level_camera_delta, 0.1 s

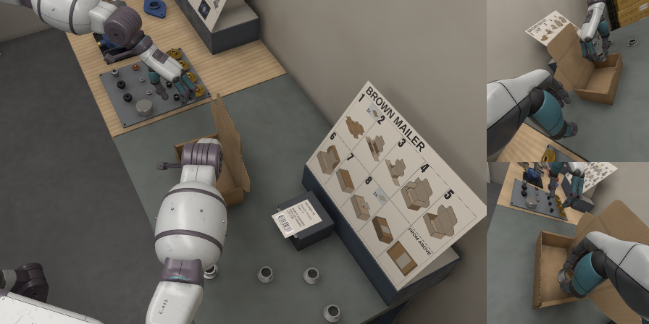R -103 1084 744, 0 100 -1, 13 1 99, 25, tips 21 35 153, 30 79 155, 6 81 154. L -213 1044 1000, 12 99 -5, -92 13 38, 48, tips 21 -23 153, 30 -92 155, 6 -93 155. Base. Camera 1201, 0 81 59, 100 0 0

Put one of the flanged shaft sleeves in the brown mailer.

R495543512501502499485t501510497i500494498m500497498 L500500500500500500501t500500500i500500500m500501500 B500500500
